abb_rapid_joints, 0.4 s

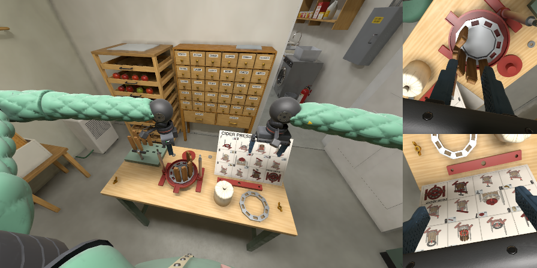R joints 86 55 -88 132 -93 91 -103, 568 -190 353, 0 0 -100, 0 100 0, 110. L joints 95 62 -102 137 86 -83 14, 531 230 328, 0 -1 -100, 88 47 -1, 32. Torso joints 836. Camera 146 15 802, 73 13 -67, 17 -99 0
T_ROB_R: MoveAbsJ [85.9,55.5,-88.0,132.2,-93.0,90.6,-103.3], vmax, fine, tool0;
T_ROB_R: g_MoveTo 110.0;
T_ROB_L: MoveAbsJ [94.7,61.6,-101.5,136.8,85.9,-82.9,13.6], vmax, fine, tool0;
T_ROB_L: g_MoveTo 32.0;
Set_torso [835.9];

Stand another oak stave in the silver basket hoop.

T_ROB_R: MoveAbsJ [86.0,55.5,-87.9,132.2,-92.8,90.6,-103.3], vmax, fine, tool0;
T_ROB_L: MoveAbsJ [99.3,63.8,-100.0,134.4,91.5,-85.6,26.1], vmax, fine, tool0;
T_ROB_L: g_MoveTo 36.0;
Set_torso [834.4];
